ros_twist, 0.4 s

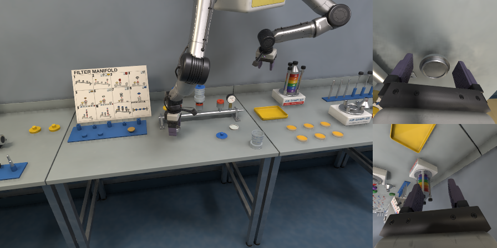R -10 -209 287, 9 -41 -91, 98 21 0, 53. L 162 322 44, 0 0 -100, -58 82 0, 86. Base. Camera -655 1032 732, 61 -59 -52, -70 -71 -1

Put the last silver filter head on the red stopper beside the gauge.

right_twist: {linear: {x: 0.000, y: 0.000, z: 0.000}, angular: {x: 0.00, y: 0.00, z: 0.00}}
right_gripper: {position: 0.053}
left_twist: {linear: {x: 0.000, y: 0.000, z: 0.000}, angular: {x: 0.00, y: 0.00, z: 0.00}}
left_gripper: {position: 0.036}
cmd_vel: {linear: {x: 0.000, y: 0.000}, angular: {z: 0.000}}
